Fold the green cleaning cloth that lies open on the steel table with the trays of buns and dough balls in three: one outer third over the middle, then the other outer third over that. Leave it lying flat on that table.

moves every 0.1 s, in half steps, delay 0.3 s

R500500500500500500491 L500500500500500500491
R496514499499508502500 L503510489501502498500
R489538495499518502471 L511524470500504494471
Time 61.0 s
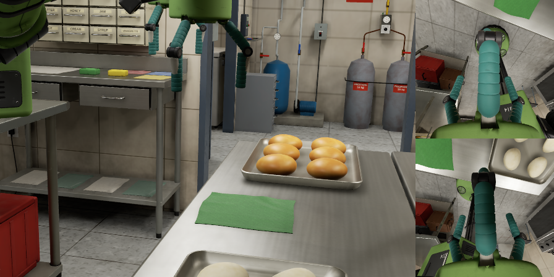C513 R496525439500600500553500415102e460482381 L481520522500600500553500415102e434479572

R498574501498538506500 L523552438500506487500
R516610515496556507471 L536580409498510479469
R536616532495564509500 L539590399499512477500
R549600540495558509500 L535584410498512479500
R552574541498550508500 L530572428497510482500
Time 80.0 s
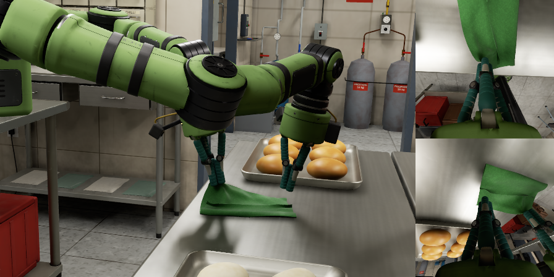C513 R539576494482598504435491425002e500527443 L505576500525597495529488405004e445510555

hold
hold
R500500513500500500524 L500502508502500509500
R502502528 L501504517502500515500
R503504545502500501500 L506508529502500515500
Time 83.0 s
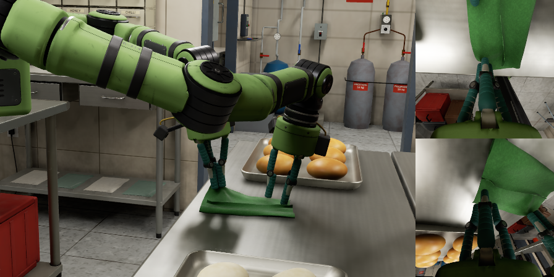C513 R537584504482598504434491425029e499530452 L506579506519598496530490405004e445512556

R502510492
R502508492502500501495
R503508490
R503508490
hold
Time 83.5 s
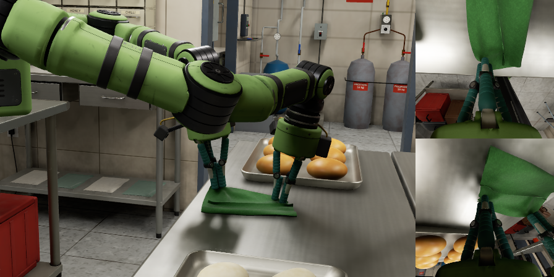C513 R537585503482598504434491425004e499530451 L506580506519598496530490405004e445512556

hold
R504508495498500499490
hold
hold
hold
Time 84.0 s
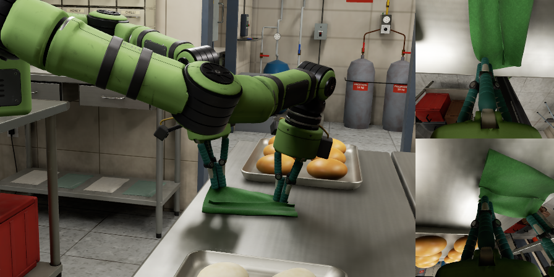C513 R537585503481598505434491425004e499530450 L506579506519598496530490405004e445512556

hold
hold
hold
hold
hold
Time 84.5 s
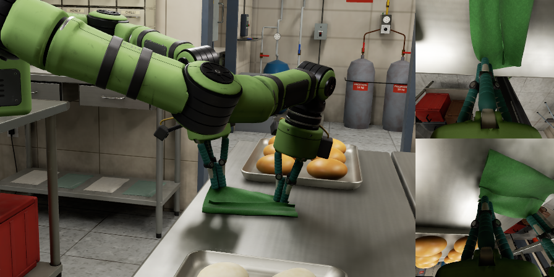C513 R537585503482598504434491425004e499530450 L506579506519598496530490405004e445512556

hold
R501492496
R502478492 L500498500
R502466488 L501494496
R501458484 L498490491
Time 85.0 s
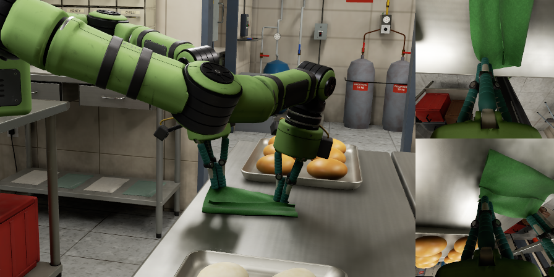C513 R537585502482598504434491425004e499530450 L506579506519598496530490405004e445512556

R499460475 L496484480499500496500
R500466466 L493482469498500491500
R500476460 L492484458498500487500
R499486456 L492488452498500487500
R499496456 L490496451499500489500
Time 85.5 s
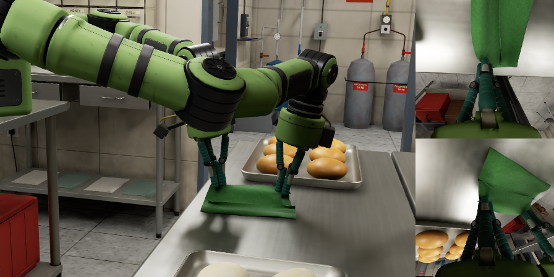C513 R537578499482598504434491425004e500528446 L506577504521598495530489405004e445511555

R501504456 L489504453498500491500
R501514463 L489514459498500491500
R502520467 L490520464498500493500
R503518478 L492518477
hold
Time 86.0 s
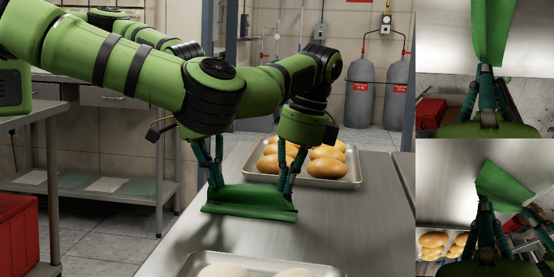C513 R537577490481598504435491425004e500528438 L504577495529596494529486405004e446511553

hold
hold
L496502499
hold
hold
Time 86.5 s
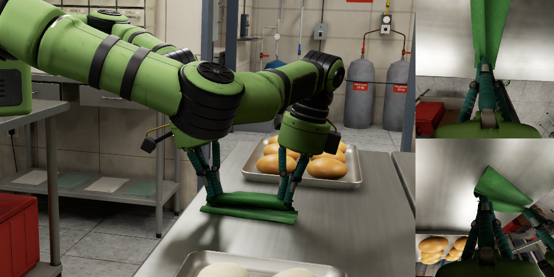C513 R537579488481598504435490425004e499529436 L504579492531595494529484405004e446512551

hold
hold
hold
hold
hold
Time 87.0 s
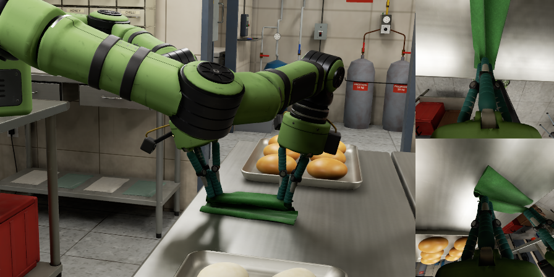C513 R537579488481598504435490425004e499529436 L504579492531595494529484405004e446512551

hold
hold
hold
hold
hold
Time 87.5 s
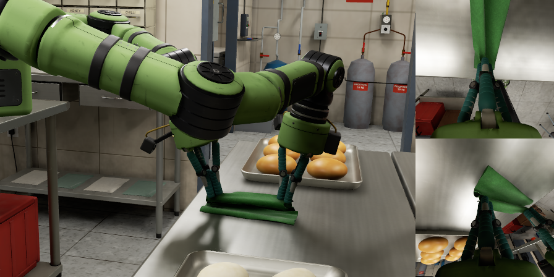C513 R537579488481598504435490425004e499529436 L504579492531595494529484405004e446512551

hold
hold
hold
R500500487
R497500476 L494500498
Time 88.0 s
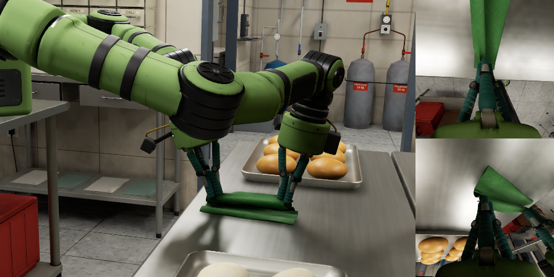C513 R537579488481598504435490425004e499529436 L504579492531595494529484405004e446512551

R493500469
R494500471
R496500478 L496502499
hold
hold
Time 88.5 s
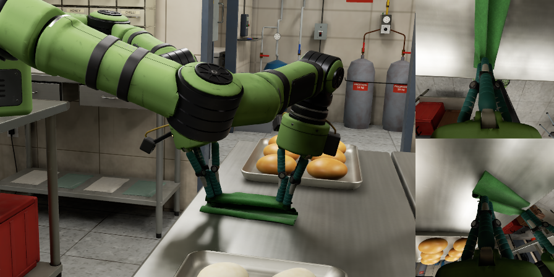C513 R536579484481598504435491425004e498529431 L503579491531595494529484406004e446512551

hold
hold
R501504490 L494504500
R499506481500500500510 L492508500499500502510e499498502
R499506481 Le499498502
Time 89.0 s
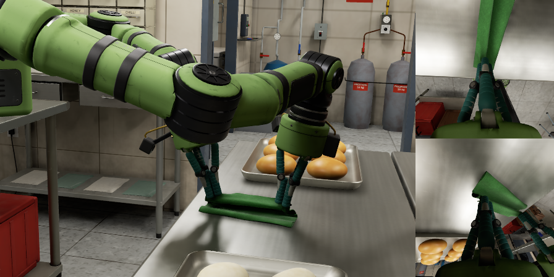C513 R535579483481598504435491425004e498529430 L503579491531595494529484406004e446512551

hold
hold
R499502498e498508499 L500502500
R497504489 L497502495
R492508477 L494504486
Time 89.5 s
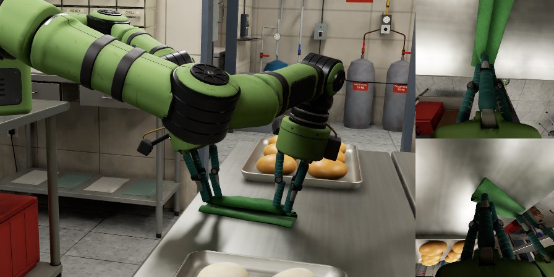C513 R535580480481598504435491425014e497529428 L502580491530595493529484406014e446512551

R491508468 L491506481
R491508466 L490508478
R493506475 L492506485
hold
hold
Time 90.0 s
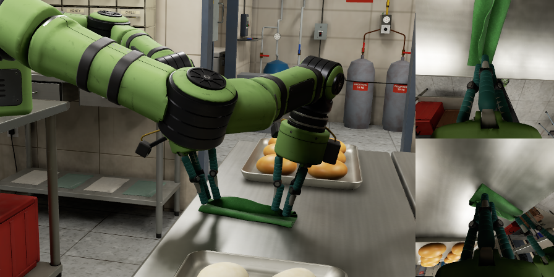C513 R534581476481598504435491425014e496530424 L501581489530595494529484406014e446513550

hold
hold
hold
R499490498 L497504495
R497482495 L497508491
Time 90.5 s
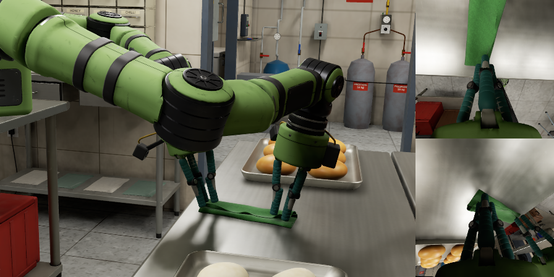C513 R533581474481598504435491425014e495530422 L501581488530595494529484406014e446513549

R498472493 L495516488
R498472493 L495522488
R499478496
hold
L500504500
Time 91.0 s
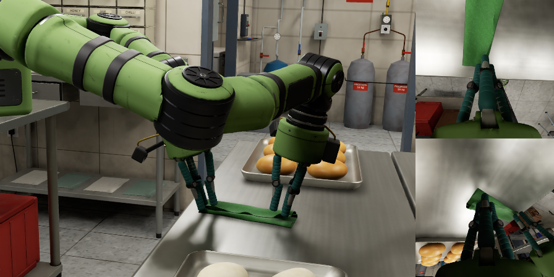C513 R533578473481598504435491425014e495528421 L500583486530595493529484406014e446514548

R500498500
hold
hold
R504506514
R508512528
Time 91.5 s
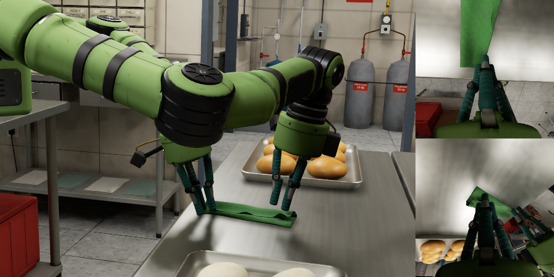C513 R533576473481598504435491425014e495528421 L500584486530595493529484406014e446515547

R510522535
R510528528
R506530508
R501526490
R497522474
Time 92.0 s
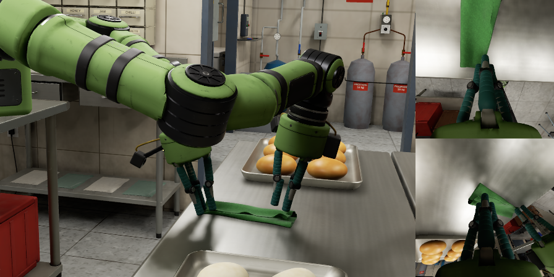C513 R534579477481598504435490425014e496529425 L500584486530595493529484406014e446515547

R495518469
R495516474
R496516480
R497514489
hold
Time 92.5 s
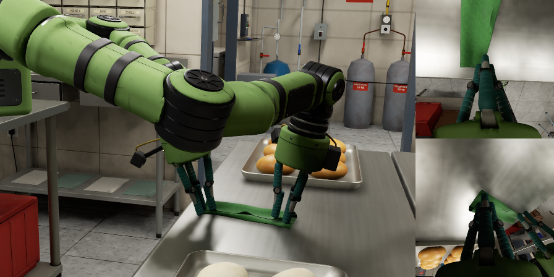C513 R534583474481598504435491425014e495530422 L500584486530595494529484406014e446515547

hold
hold
R499482496 L499476504
R494452492498500501540 L495446509500500500540e504462516
R485406479500500500540 L486400527500500500540
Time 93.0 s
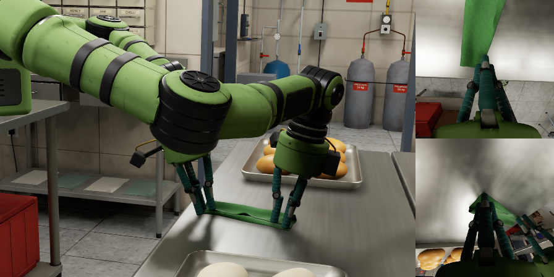C513 R534584473482598505435491425014e494530421 L500584486530595493529484406014e446515547

R471370466500500500540e499436449 L472368546500500500540
R454360451500500500540e490418430 L456362568500500500540
R445372441500500500529e481422425 L450374577500500500534
R450406445e477444437 L455408572
R461438455499500502500e480464454 L466438557
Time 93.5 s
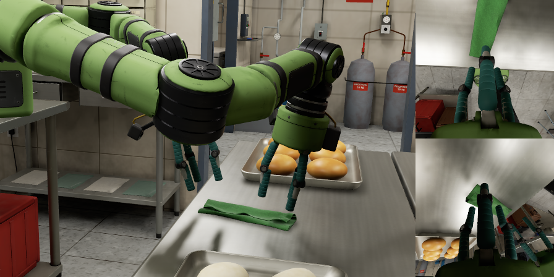C513 R530567468482598504435491425068e494522414 L496566492530595493529484406065e445504556

R477466472 L481468536
hold
hold
L499498502
hold
